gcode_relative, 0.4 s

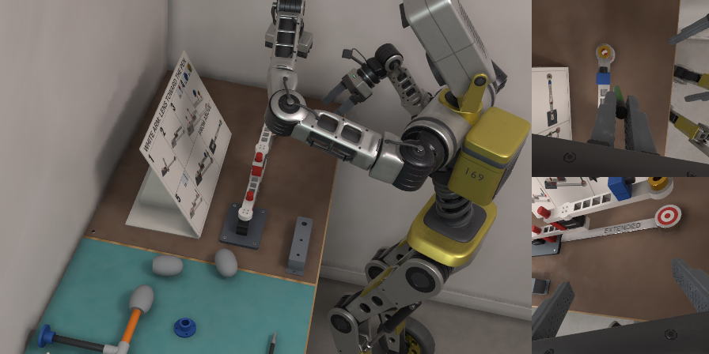R 383 -47 1009, 41 59 -69, 60 -74 -29, 108. L 487 43 1145, 6 -25 -97, -97 -23 0, 11. Base. Camera -270 1448 2219, 35 -64 -68, -82 -56 10

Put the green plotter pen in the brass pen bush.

T2 G91 G1 X35.5 Y-35.7 Z1.0 A-0.3 B0.2 C7.6 S0.3
